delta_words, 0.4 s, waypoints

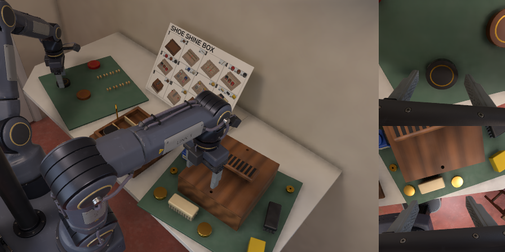R 72 701 525, 0 100 0, 68 0 -73, 80. L -496 888 1137, 0 100 0, 20 0 -98, 78. Base. Camera 1825, 4 71 70, 100 -5 0

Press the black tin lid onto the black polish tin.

R right 0 L left 1 down 11 away 1 tipaway 0 B500500500
